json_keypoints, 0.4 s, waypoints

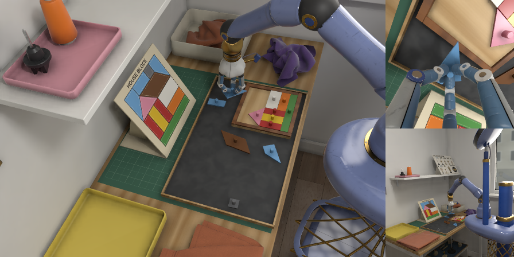R 609 -71 80, 0 0 -100, -31 95 0, 7, tips 0 -10 146, 10 6 146, -10 6 146. Base. Camera 134 822 1092, 38 -51 -77, -85 -52 -8
{"arm": {"points": [608.6, -70.6, 199.6, 613.2, -83.5, 79.7, 605.0, -58.2, 79.6], "thumb": [0.0, -10.3, 146.2], "index": [10.1, 5.8, 145.7], "middle": [-10.3, 6.2, 145.6]}, "base": [0.0, 0.0, 0.000]}

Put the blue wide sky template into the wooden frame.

{"arm": {"points": [554.5, -33.1, 200.1, 552.7, -43.4, 80.2, 555.9, -23.7, 80.1], "thumb": [0.0, 1.5, 139.9], "index": [-4.7, -2.2, 136.1], "middle": [3.7, -2.6, 136.6]}, "base": [0.0, 0.1, 0.000]}
